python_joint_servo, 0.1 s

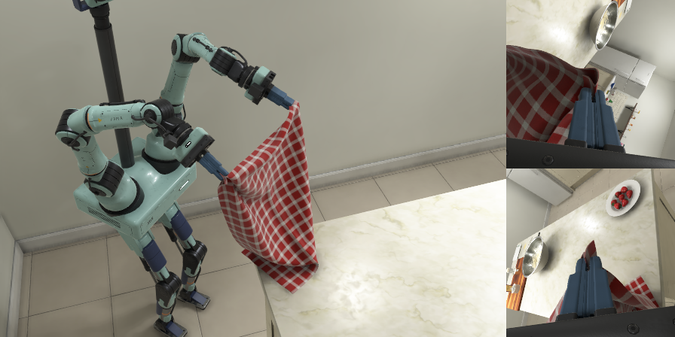R joints -12 2 7 73 -44 48 -113, 511 -243 1352, 87 -10 -48, -40 -71 -58, 2. L joints -37 10 -1 77 -65 52 -31, 516 106 1348, 90 9 -42, 40 18 90, 2. Torso joints 328. Camera 1092 -1016 2235, -40 63 -67, 86 50 -4
right.servo_j([-0.206, 0.039, 0.130, 1.277, -0.772, 0.834, -1.977])
right.gripper.move(0.002)
left.servo_j([-0.646, 0.170, -0.013, 1.337, -1.141, 0.912, -0.538])
left.gripper.move(0.002)
torso.move(0.328)

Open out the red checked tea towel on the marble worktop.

right.servo_j([-0.275, 0.050, 0.180, 1.129, -0.992, 0.906, -2.094])
right.gripper.move(0.000)
left.servo_j([-0.705, 0.169, 0.018, 1.188, -1.215, 1.001, -0.653])
left.gripper.move(0.000)
